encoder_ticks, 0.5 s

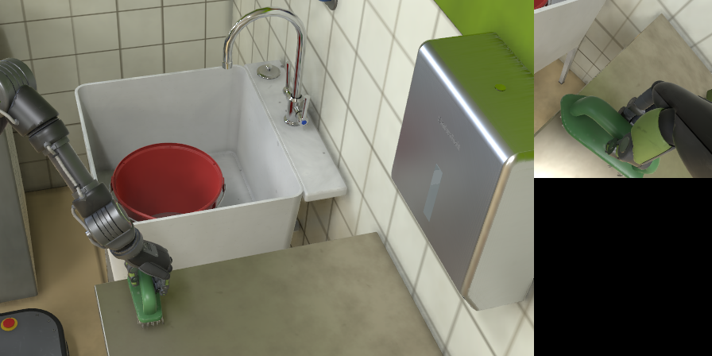R joints 156 5 -45 113 53 -39 -82, 399 -376 955, -21 0 -98, 98 2 -21, 19, tips 16 29 113, 24 69 114, 7 59 115, -11 61 111, -28 73 99. Torso joints 755. Camera 239 -1465 2267, 25 69 -68, 95 -29 6
3822,2104,1538,3332,2646,1605,1112,19,16,29,113,24,69,114,7,59,115,-11,61,111,-28,73,99,755

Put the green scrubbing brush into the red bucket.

3847,1982,1454,3276,2614,1424,1200,0,23,73,88,23,45,106,5,47,108,-11,55,109,-28,75,99,755
